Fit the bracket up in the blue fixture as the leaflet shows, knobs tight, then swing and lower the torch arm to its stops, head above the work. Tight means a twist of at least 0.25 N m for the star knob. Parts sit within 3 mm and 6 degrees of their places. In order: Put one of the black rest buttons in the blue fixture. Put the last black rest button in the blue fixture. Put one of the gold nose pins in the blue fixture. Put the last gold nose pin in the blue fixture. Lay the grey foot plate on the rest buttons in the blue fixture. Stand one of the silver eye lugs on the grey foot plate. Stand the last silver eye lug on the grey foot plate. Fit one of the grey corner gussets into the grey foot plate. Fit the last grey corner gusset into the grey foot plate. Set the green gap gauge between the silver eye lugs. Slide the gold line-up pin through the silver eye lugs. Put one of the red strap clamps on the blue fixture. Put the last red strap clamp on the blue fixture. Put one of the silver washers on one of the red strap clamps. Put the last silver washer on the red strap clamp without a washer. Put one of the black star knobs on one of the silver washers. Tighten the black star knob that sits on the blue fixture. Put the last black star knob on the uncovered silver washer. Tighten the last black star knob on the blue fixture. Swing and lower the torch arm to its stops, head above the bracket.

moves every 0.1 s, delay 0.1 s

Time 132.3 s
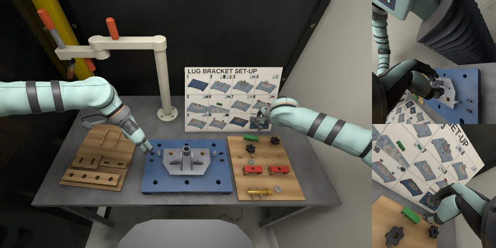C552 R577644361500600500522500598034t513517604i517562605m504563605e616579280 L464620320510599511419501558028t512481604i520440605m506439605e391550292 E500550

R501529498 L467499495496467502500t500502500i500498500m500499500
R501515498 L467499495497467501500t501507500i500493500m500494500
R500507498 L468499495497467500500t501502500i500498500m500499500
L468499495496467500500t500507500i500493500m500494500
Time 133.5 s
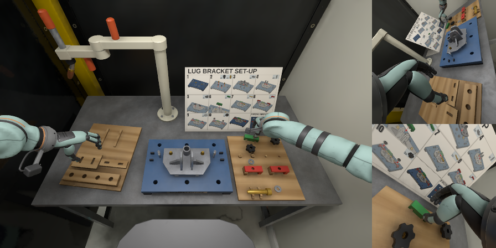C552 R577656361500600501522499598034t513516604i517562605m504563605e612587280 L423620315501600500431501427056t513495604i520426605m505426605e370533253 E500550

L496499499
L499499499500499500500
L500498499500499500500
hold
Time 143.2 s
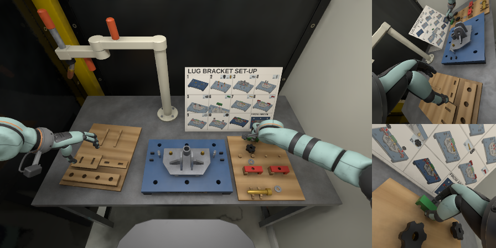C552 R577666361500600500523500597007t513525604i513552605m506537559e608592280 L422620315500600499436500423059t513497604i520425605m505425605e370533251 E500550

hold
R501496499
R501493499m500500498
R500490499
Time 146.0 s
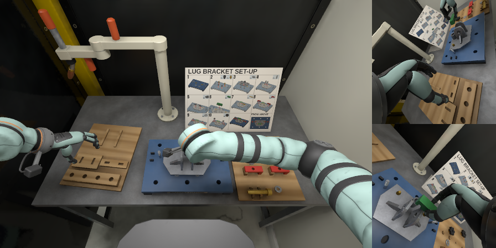C552 R505629325500600500505500600008t514525604i514552605m506538553e579594296 L422621315501600499436500423059t513497604i520425605m505425605e370533251 E500550

R494507495
R499504498t502513496i501488496
R501501499
hold
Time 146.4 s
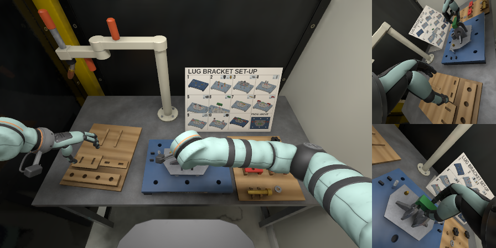C552 R501632324501600500504500600008t514525604i513552605m506538553e575597295 L422621315501600499436500423059t513497604i520425605m505425605e370533252 E500550

hold
R503500499500498500500
R504502500500497500500
R503502500
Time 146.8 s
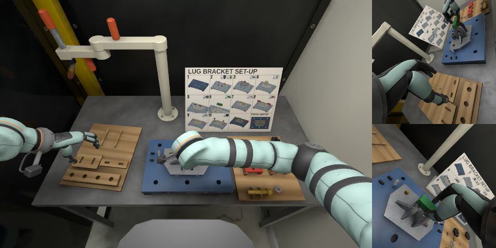C552 R502633324501600500502500600008t514525604i513552605m506538553e576596295 L422621315501600499436500423059t513497604i520425605m505425605e370533252 E500550

R502503499e502497502
R501505499
R501507499
R501507499
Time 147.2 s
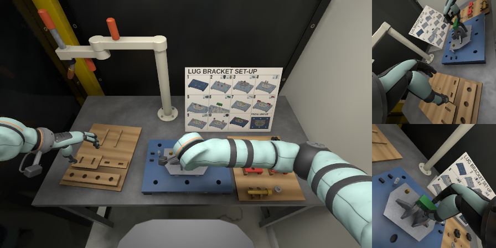C552 R502635324501600500501500600008t514525604i513552605m506538553e577595296 L422621315501600499436500423059t513497604i520425605m505425605e370533252 E500550

R501504499
R501501499
hold
hold
R501501499t500507498i501494498
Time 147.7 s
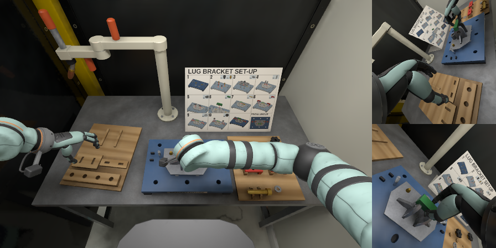C552 R502637324501600500501500600008t514525604i513552605m506538553e577596295 L422621315501600500436500423059t513497604i520425605m505425605e370533252 E500550

Rt500501500i500500501
Rt500499500i500501500
Rt500498500i500502500
Rt500498500i500502499
Rt500497500i500503500
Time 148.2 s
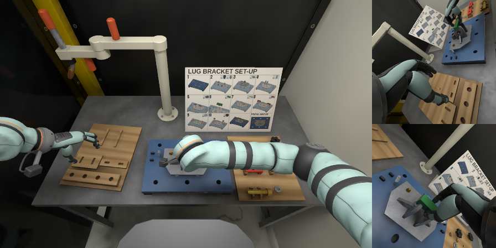C552 R502637324501600500501500600011t514523604i513554605m506538553e577596295 L422621315501600499436500423059t513497604i520425605m505425605e370533252 E500550

R501498499t500493500i500507500m500499503
Rt499494500m500499506
Rm500498506
Rm500500505
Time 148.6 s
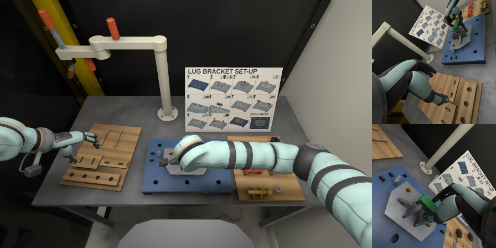C552 R502637324501600500501500600019t513517604i513561605m506536557e577596295 L422621315501600499436500423059t513497604i520425605m505425605e370533252 E500550

Rm500500504
hold
R501497499
R501495499
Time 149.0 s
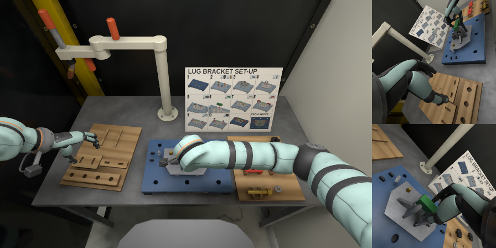C552 R502637324501600500501500600020t513516604i513562605m506536561e577596295 L422621315501600499436500423059t512497604i520425605m505425605e370533251 E500550

R501492499
R501489499
R509485496501499503500i500501500
R524481491502499507500
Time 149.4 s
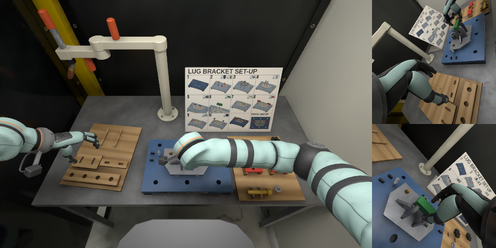C552 R503634324500600500501500600020t513516604i513562605m506536562e577596296 L422621315501600499436500423059t513497604i520425605m505425605e370533251 E500550

R541484486503499511500t500499500
R556493482504498515500i500501500e576485466
R564498480505498518500i500501500e586474450
R566500478505498518500t500499500i500501500e582462436
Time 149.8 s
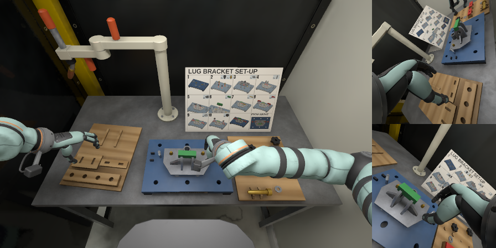C552 R522629318481598505499494600022t513516604i513563605m506536562e600592287 L422620315501600499436500423059t513497604i520425605m505425605e370533251 E500550

R565500478505498518500t500498500i500502500e571451428
R564500479505498519500i500501500e555443425
R560502480505497518500i500502500e536446431
R553505482504497516500i500501500
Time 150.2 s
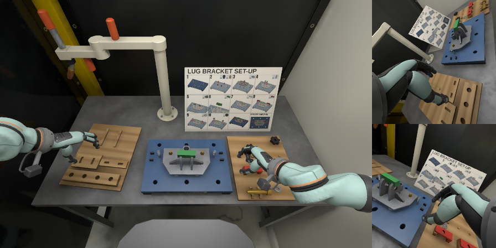C552 R548629310454588512499486599024t513514604i513564605m506536562e631572257 L422620315500600500436500423059t513497604i520425605m505425605e369533252 E500550

R548508483503497515500t500499500i500501500
R543515484502497514500
R542524485502497512500t500499500
R544531486502499510500t500499500i500501500
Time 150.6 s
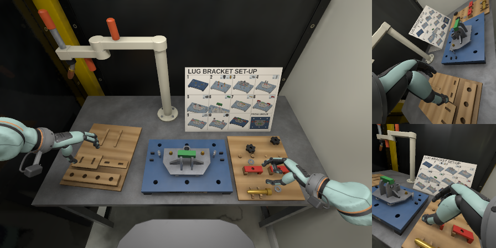C552 R568633304435575512497481598025t513513604i513565605m506536562e636564230 L422621315501600499436500423059t513497604i520425605m505425605e370533252 E500550

R538540487501501508500
R526544490501501506500
R513535495501500504500
R504523499
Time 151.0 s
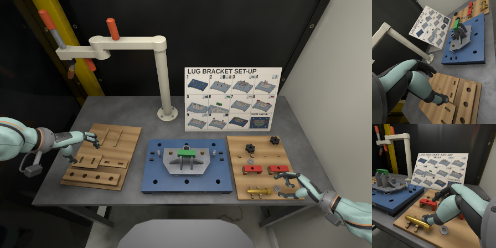C552 R581650300427567514499479598026t513513604i513566605m506536562e623589209 L422620315500600500436500423059t513497604i520425605m505425605e369533253 E500550

R501512500
R500505500 L500499500
hold
hold
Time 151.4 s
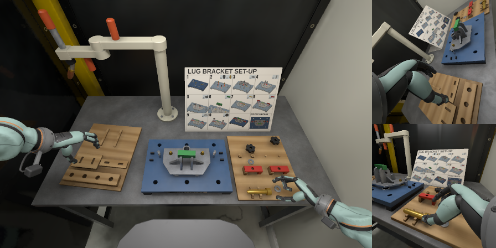C552 R582655299427567514499479598026t513513604i513566605m506536562e619595209 L422621315500600499436500423059t513497604i520425605m505425605e370533252 E500550

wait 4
R500499500
hold
hold
Rm499500501
Rt500496501i501505501m499500506
Rt500489501i503513501m499505522
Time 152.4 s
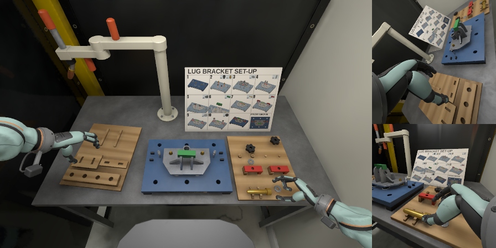C552 R582655299427567514499479598026t513513604i513566605m506536562e619595209 L422620315500600500436500423059t513497604i520425605m505425605e370533252 E500550

Rt500482500i505517501m499525538
Rt500481498i504517498m501544536
Rt500486498i503510498m503544524
Rm501529507
